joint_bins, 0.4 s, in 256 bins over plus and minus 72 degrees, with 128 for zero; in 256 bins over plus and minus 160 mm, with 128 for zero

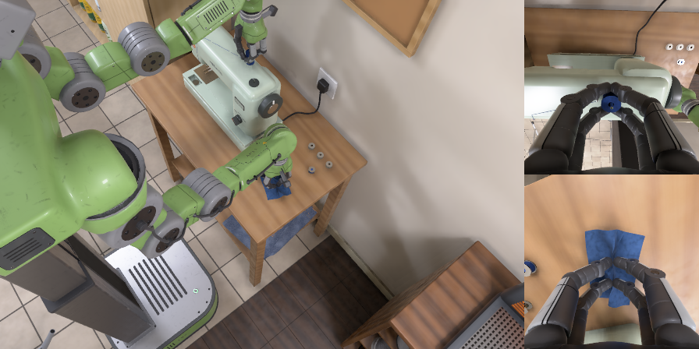R joints -12 10 33 32 154 89 1, 533 -106 558, 1 0 -100, -96 26 -1, 0, tips 18 -6 147, 18 10 147, -18 8 147, -18 -6 147. L joints -4 27 54 27 129 136 -137, 632 160 844, 0 0 -100, 0 -100 0, 0, tips 19 5 147, 18 -8 147, -18 -7 147, -18 6 146. Torso joints 817. Camera 84 -542 1831, 30 33 -89, 79 -62 3

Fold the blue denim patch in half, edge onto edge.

128 126 130 129 127 130 127 0 128 128 128 128 128 128 128 128 129 128 128 128 128 128 128 128 128 128 128 0 128 128 128 128 128 128 128 128 128 128 128 128 128
